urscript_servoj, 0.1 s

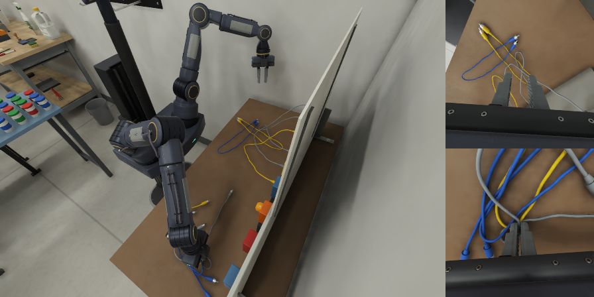R joints -11 62 -59 82 50 49 -69, 547 -377 820, 14 4 -99, -26 97 0, 4. L joints 80 12 49 87 -9 74 -89, 379 465 1057, 17 -25 -95, 83 55 0, 25. Torso joints 513. Base. Camera 753 -469 1652, -39 53 -76, 85 53 -6
servoj([-0.1899, 1.0772, -1.0307, 1.4226, 0.8758, 0.8522, -1.2112]) # right
rq_move(247) # right
servoj([1.3909, 0.2111, 0.8574, 1.5204, -0.1571, 1.2904, -1.5447]) # left
rq_move(198) # left
set_torso([0.513])
set_base([0.000, 0.000, 0.0000])

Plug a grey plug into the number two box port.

servoj([-0.2329, 1.0911, -1.0300, 1.4229, 0.8702, 0.8479, -1.1628]) # right
rq_move(255) # right
servoj([1.3910, 0.2106, 0.8575, 1.5190, -0.1567, 1.2921, -1.5450]) # left
